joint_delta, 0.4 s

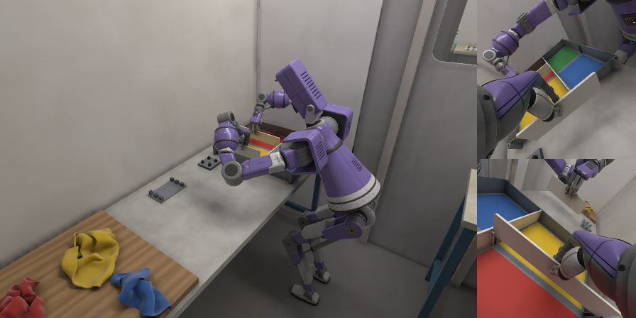R joints 125 48 -93 73 131 -78 -76, 552 -195 904, -3 7 -100, -13 99 7, 0, tips 15 39 124, 22 53 126, 4 52 124, -12 48 121. L joints 100 45 -42 109 109 -96 -37, 435 124 983, 0 0 -100, 18 98 0, 0, tips 13 -38 124, 20 -52 125, 2 -50 125, -14 -49 122. Torso joints 327. Base. Camera -350 1263 1760, 50 -69 -52, -82 -57 -2

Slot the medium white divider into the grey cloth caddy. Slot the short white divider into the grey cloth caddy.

R487502501504495510495500t499533483i496472485m500496499r501493496 Lt501467483i499521489m504512493r501504498 B500500500
